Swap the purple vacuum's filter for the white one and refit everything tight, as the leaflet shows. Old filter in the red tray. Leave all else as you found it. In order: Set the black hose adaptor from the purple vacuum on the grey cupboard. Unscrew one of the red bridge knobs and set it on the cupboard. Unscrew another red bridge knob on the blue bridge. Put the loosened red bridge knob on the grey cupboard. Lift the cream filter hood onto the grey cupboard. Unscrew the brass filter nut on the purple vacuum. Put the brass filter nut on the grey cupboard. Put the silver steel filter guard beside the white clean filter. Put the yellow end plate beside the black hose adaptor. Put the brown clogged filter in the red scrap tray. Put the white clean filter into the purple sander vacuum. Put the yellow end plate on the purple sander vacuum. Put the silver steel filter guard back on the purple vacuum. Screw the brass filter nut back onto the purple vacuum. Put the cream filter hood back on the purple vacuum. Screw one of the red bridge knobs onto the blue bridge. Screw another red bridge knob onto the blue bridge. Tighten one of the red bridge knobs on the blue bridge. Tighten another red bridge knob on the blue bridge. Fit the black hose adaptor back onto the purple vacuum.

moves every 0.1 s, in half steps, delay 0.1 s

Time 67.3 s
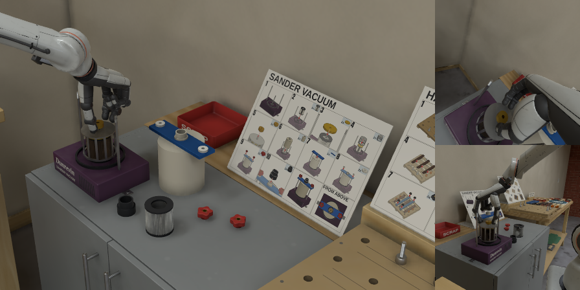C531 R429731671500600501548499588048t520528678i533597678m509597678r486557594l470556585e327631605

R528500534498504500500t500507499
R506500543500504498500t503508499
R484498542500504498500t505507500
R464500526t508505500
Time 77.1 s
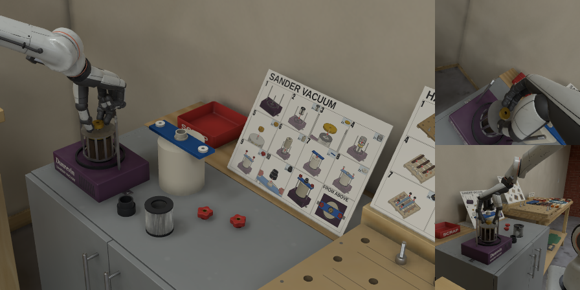C531 R425731669500600500551500586033t522537676i534593678m509590678r486557594l470556585e322631604

Ri500497500m500499500
Ri500497501m500501500
Ri500497500
Ri500495500
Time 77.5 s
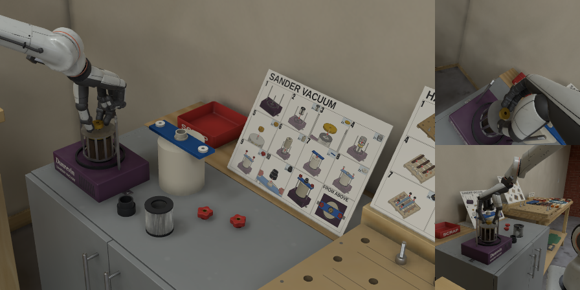C531 R425731669500600500551500586031t522537676i534589678m509589678r486557594l470556585e323631604

Ri500494500
Rt500503500i500499500m500498500
Rt500507499i499498499m500496499r500501497l500500498
Rt500511498i499497498m500495498r500500496l501500496
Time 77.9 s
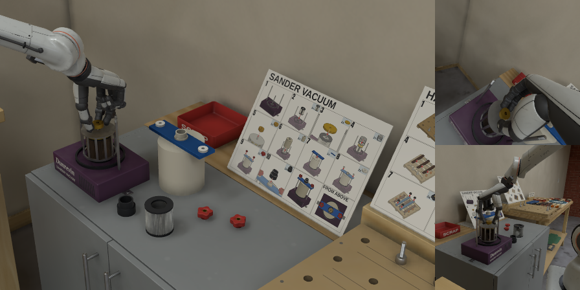C531 R425731669500600500551500586028t522538676i534587678m509588678r486557594l470556585e323631604

Rt500510498i499495498m500495498r500500496
Ri499494498m500494498r500500496l501501496
Rr500500496l501501496
Rt500506499i499496499m500495499l500500498
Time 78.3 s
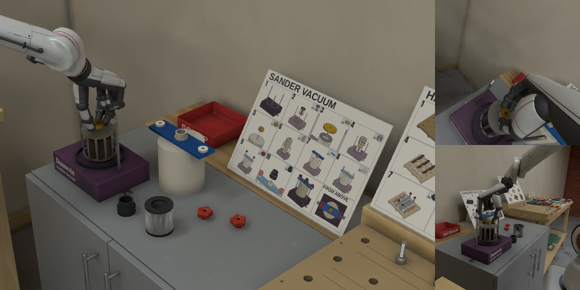C531 R425731669500600500551500586023t522542676i534586678m509587678r486557588l470556580e323631604

Rt500502500i500499500m500498500r500500501l500499501
R498496498t500499500i500501500m500501500r500500503l500499502
R498494498i500501500m500502500l500500502
R500492500t500498499i500502499m500502499
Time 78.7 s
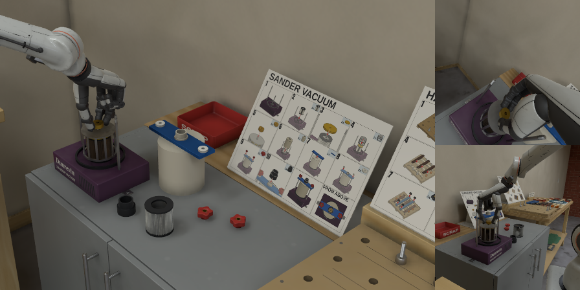C531 R425731669500600500551500586025t522541676i534587678m509588678r487557589l470556580e322631604

R500480500t500498500i500502500m500502500
R500470500t500495500i500506500m500506500l501500501
R500476498i500508501m500507500r500500502l500500502
Rt500498500r500500503l500500503
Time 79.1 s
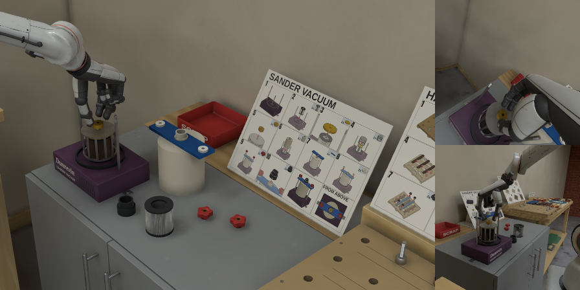C531 R425726669500600500551500586034t522537676i534592678m509593678r486557589l470556581e321631603

R500498500t500499501
Ri500501500r499500502
Rl500500501
Rr500500501
R498500500500502500500
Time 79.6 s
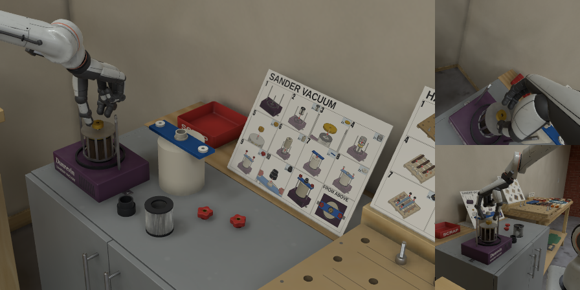C531 R425726669500600500551500586040t521535677i534597678m509597678r486557593l469556584e321631603

R500500500500508498500
R500500500500518498500
R498500498500526500500
R498498500500530500500
